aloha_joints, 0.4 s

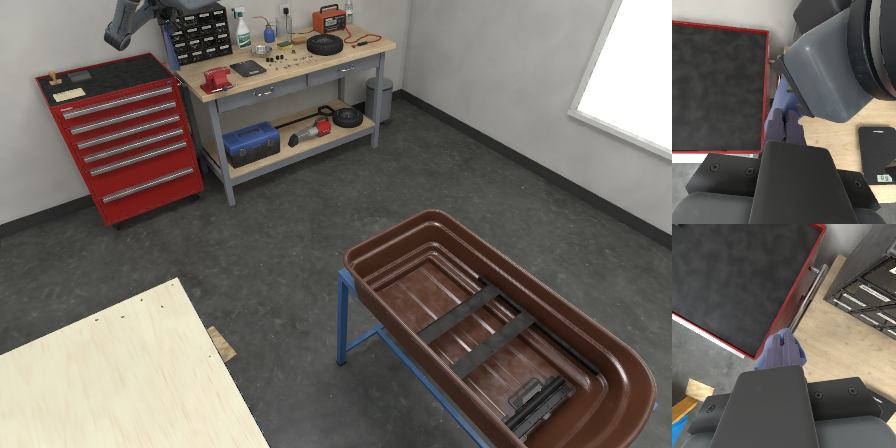R joints 59 43 -76 114 -72 -40 130, 473 -145 1205, 38 13 -92, 30 -95 -1, 3. L joints 33 16 -71 113 -26 -77 76, 409 -105 1219, 59 -32 -74, -48 -88 -1, 7. Torso joints 753. Base. Camera -1779 1496 2049, 40 -62 -68, -84 -55 0
[0.573, 0.271, -1.240, 1.964, -0.453, -1.350, 1.319, 0.08, 1.036, 0.757, -1.319, 1.986, -1.265, -0.692, 2.271, 0.04, 0.753, 0.000, 0.000, 0.000]

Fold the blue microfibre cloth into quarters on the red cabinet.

[0.605, 0.286, -1.296, 1.951, -0.415, -1.326, 1.337, 0.06, 1.017, 0.754, -1.326, 1.970, -1.236, -0.710, 2.251, 0.01, 0.753, 0.000, 0.000, 0.000]
